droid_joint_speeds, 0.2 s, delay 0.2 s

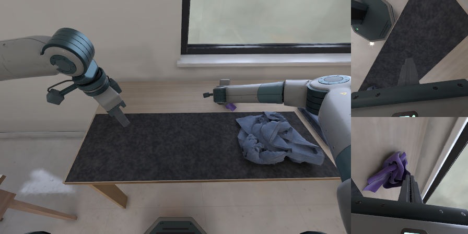R joints 82 32 -112 86 -160 73 6, 837 -311 91, 76 -41 -50, 55 1 83, 2. L joints 95 49 -81 137 94 -89 44, 450 175 260, 12 -12 -99, 71 71 0, 0. Torso joints 727. Base. Head 0 49. Camera 134 0 650, 66 0 -75, 0 -100 0

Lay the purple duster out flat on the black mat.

[0.29, 0.12, 0.06, 0.17, 0.56, -0.08, -0.41, 1.00, 0.02, 0.00, 0.01, -0.01, 0.02, -0.01, -0.01, 1.00, -0.009, 0.000, 0.000, 0.00, 0.00, 0.00]
